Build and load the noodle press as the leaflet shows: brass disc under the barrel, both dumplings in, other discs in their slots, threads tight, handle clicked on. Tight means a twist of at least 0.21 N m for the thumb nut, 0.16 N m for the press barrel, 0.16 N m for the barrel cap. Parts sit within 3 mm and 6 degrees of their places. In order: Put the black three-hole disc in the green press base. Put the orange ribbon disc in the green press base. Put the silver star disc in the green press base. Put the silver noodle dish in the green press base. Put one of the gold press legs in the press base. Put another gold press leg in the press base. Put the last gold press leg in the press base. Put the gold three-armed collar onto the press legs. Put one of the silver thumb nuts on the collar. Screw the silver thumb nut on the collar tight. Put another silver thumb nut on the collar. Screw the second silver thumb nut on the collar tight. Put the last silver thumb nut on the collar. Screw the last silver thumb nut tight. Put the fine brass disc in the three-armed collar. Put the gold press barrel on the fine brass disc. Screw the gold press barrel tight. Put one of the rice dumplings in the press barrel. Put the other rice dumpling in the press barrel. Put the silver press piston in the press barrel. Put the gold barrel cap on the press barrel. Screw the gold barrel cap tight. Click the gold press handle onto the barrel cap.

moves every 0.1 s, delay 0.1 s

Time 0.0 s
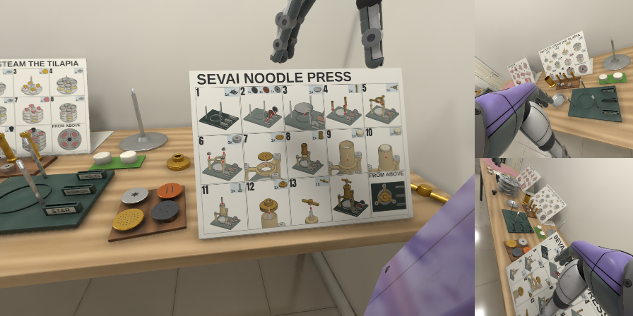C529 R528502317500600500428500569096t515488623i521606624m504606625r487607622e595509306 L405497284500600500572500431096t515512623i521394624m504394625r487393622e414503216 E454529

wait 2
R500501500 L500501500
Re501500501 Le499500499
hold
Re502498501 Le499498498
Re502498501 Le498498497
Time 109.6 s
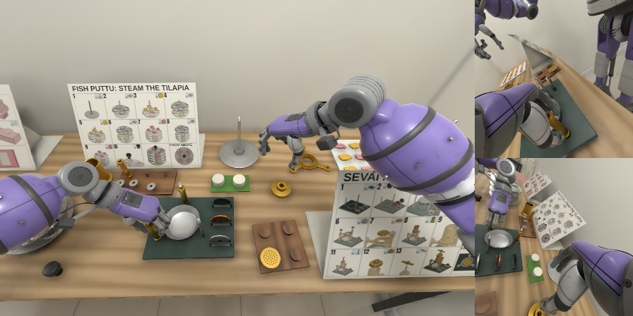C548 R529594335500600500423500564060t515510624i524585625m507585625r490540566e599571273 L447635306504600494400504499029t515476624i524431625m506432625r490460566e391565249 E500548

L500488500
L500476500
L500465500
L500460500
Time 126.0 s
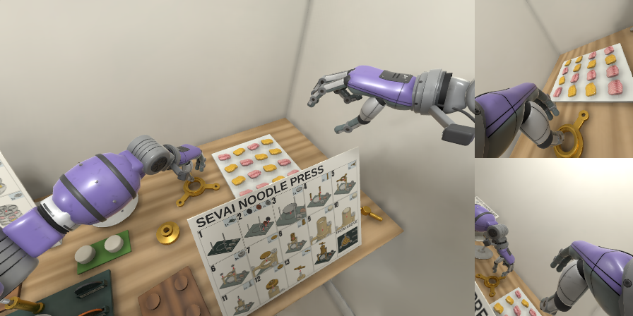C548 R549562335461587532434450556060t515510624i524585625m507585625r490540566e618563250 L469632352502600505462505408029t515475624i523431626m506431625r490460566e413580267 E500548

L497507519501488500500
L498505510
L499501504501498500500
hold
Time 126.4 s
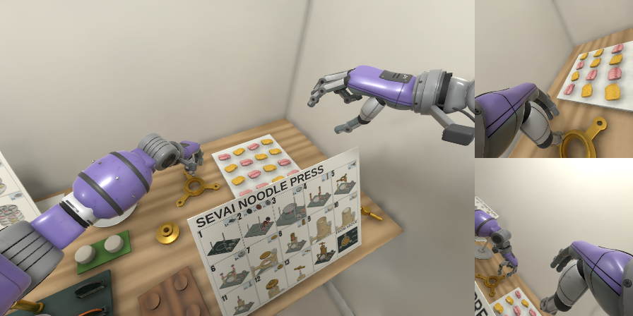C548 R549562335461587532434450556060t515510624i524585625m507585625r490540566e618563250 L468635359502600506476506403029t515475624i523431626m506431625r490460566e420582270 E500548

hold
hold
Lt500504501i500495501m500504498
Lt500515502i498483502m499517486
Lt500527501i495472500m499522470
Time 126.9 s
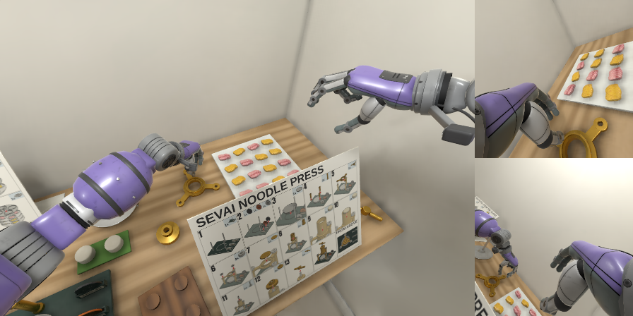C548 R549562335461587532434450556060t515510624i524585625m507585625r490540566e618563250 L468635359502600507476507403032t515478625i523427626m506434623r490460566e420582270 E500548

Lt501530498i494473497m500518460
Lt500522496i494482496m501508467
Lt500511497m501503485
Lm500501494
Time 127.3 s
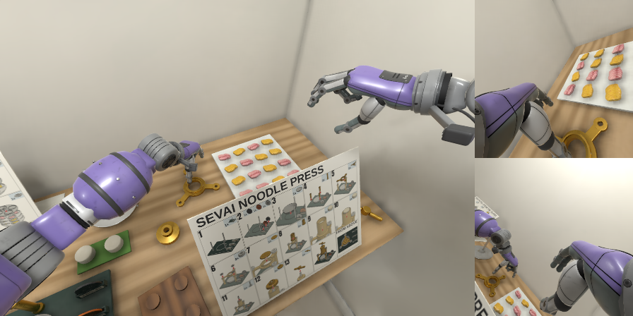C548 R549562335461587532434450556060t515510624i524585625m507585625r490540566e618563250 L468635359502600507476507403066t515508624i517398625m506456581r490460566e420582270 E500548

Lm500500497
L500501500t500493502i500507502m500499497
L500504500t500490502i500511502
L500508500t500489501i500511501
L500511500t500490499i500511495
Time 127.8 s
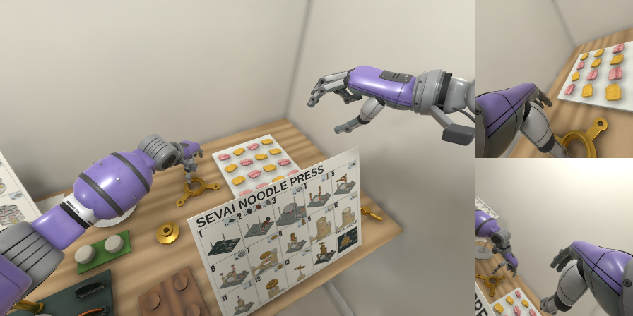C548 R549562335461587532434450556060t515510624i524585625m507585625r490540566e618563250 L468635360502600507476507403062t515506624i515402625m506456574r490460566e421583270 E500548

L500512501t500491494i500505498
L500511501t500489488i500506493
L499511501t500494490i500507489
L500510500t501492488i501511486
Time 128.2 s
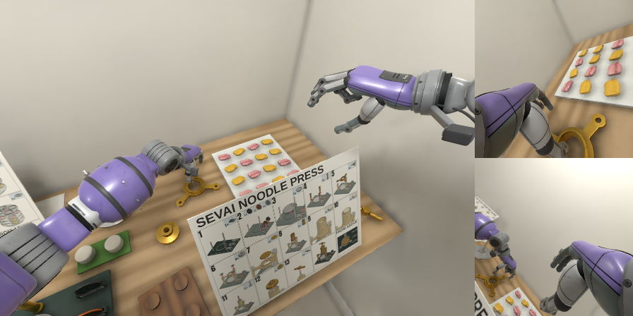C548 R549562335461587532434450556060t515510624i524585625m507585625r490540566e618563250 L468640360502600506476507403042t515491619i515413622m506456574r490460566e422584269 E500548

L500510500t501494492i501510491
L500508500501500501500t501490495i501510496
L500507500t500497499i500500499
L499507500t500495499i500503499m500500498r500500499
